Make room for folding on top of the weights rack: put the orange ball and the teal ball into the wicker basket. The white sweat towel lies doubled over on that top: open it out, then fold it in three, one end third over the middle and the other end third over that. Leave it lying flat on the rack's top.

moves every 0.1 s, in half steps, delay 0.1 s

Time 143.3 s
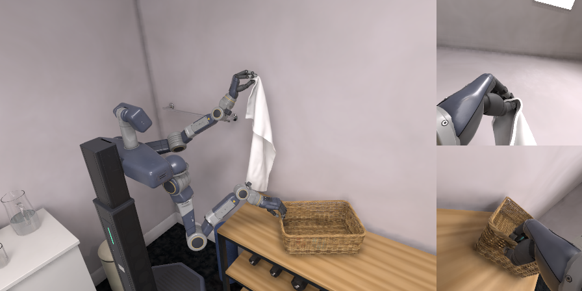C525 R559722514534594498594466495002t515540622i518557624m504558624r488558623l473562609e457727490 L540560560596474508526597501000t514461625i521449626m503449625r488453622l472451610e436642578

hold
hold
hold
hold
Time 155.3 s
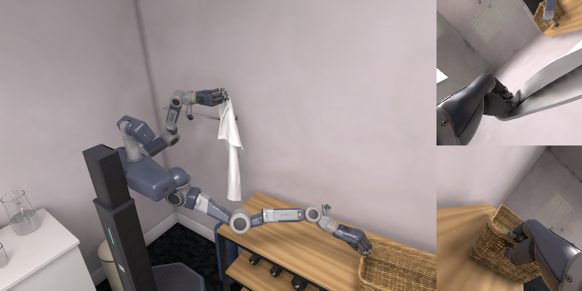C525 R630721450543586473574450455003t516539623i520557624m504558623r488558623l473563610e510697479 L506585569593497535464500593000t516461625i521449626m503451624r488453622l472451610e420645609

hold
hold
hold
hold
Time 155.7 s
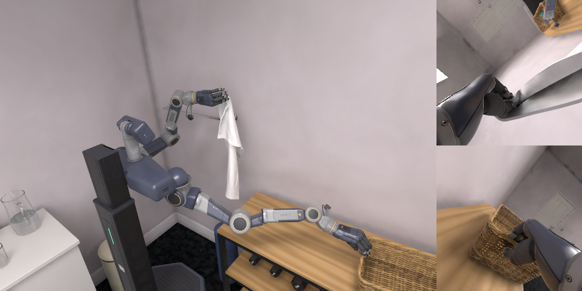C525 R630721450543586473574450455003t516539623i520557624m504558623r488558623l473563610e510697479 L506585569593497535464500593000t516461625i521449626m503451624r488453622l472451610e420645609

hold
hold
hold
hold
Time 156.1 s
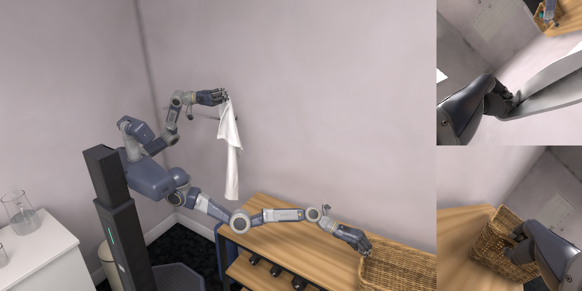C525 R630721450543586473574450455003t516539623i520557624m504558623r488558623l473563610e510697479 L506585569593497535464500593000t516461625i521449626m503451624r488453622l472451610e420645609

hold
hold
hold
hold
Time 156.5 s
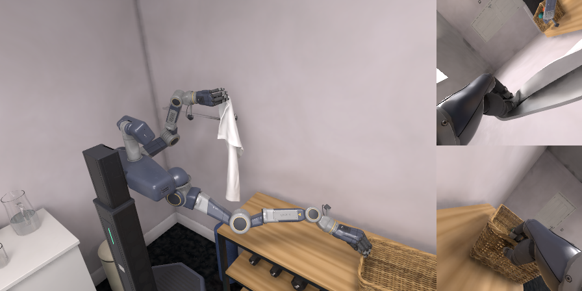C525 R630721450543586473574450455003t516539623i520557624m504558623r488558623l473563610e510697479 L506585569593497535464500593000t516461625i521449626m503451624r488453622l472451610e420645609

hold
hold
hold
hold
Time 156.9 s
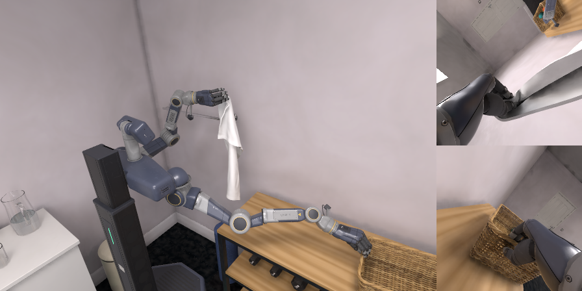C525 R630721450543586473574450455003t516539623i520557624m504558623r488558623l473563610e510697479 L506585569593497535464500593000t516461625i521449626m503451624r488453622l472451610e420645609

hold
hold
hold
hold
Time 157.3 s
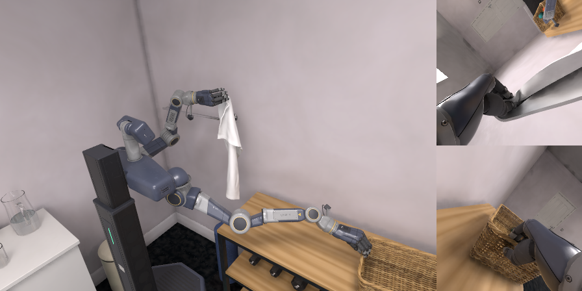C525 R630721450543586473574450455003t516539623i520557624m504558623r488558623l473563610e510697479 L506585569593497535464500593000t516461625i521449626m503451624r488453622l472451610e420645609

hold
hold
hold
hold
